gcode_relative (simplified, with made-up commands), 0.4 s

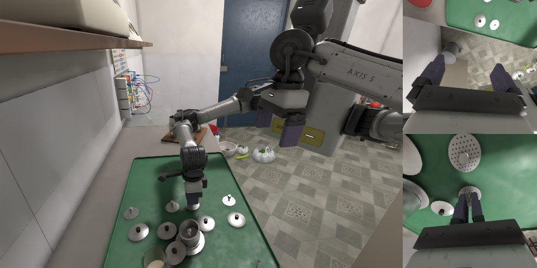R 554 -132 840, 0 0 -100, -56 -83 0, 10. L 475 71 1152, 0 0 -100, -52 -86 0, 94. Base. Camera 877 236 1329, -63 -65 -43, -72 69 2

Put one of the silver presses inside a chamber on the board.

T1 G91 G1 X-17.2 Y-25.5 Z39.3 A0.0 B0.0 C0.0 S0.0
